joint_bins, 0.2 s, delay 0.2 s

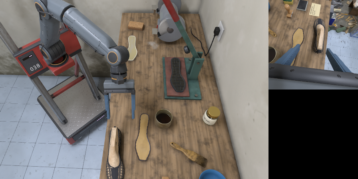R joints -8 21 84 148 -55 64, 811 -15 136, 43 -37 -82, -67 -74 -1, 100. Torso joints 455. Camera 1174 -250 931, -44 39 -81, 67 74 -1

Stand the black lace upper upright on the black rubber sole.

134 131 123 131 129 121 209 128
